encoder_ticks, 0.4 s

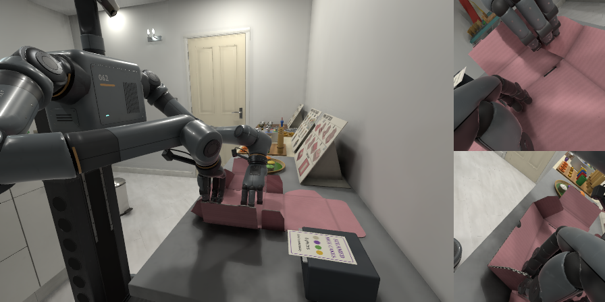R joints 30 55 -44 117 81 -69 -35, 454 -108 69, -5 -8 -100, 1 100 -8, 0, tips 17 38 123, 24 52 125, 6 52 124, -13 50 121. L joints 38 18 -38 79 66 -72 -52, 567 -18 18, 2 -2 -100, 2 100 -2, 88, tips 17 5 124, 28 -99 124, 6 -100 125, -13 -40 67. Torso joints 738. Base. Camera 638 -622 362, -23 94 -25, 97 23 -2
2392,2671,1549,3382,2969,1267,1644,0,17,38,123,24,52,125,6,52,124,-13,50,121,2485,2250,1615,2942,2801,1234,1462,88,17,5,124,28,-99,124,6,-100,125,-13,-40,67,738,0,0,2048

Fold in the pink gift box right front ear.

2476,2593,1540,3200,3093,1162,1627,0,22,72,105,22,32,114,6,45,120,-12,45,118,2490,2244,1608,2921,2801,1233,1455,90,16,6,124,28,-99,124,6,-102,125,-13,-40,66,738,0,0,2048
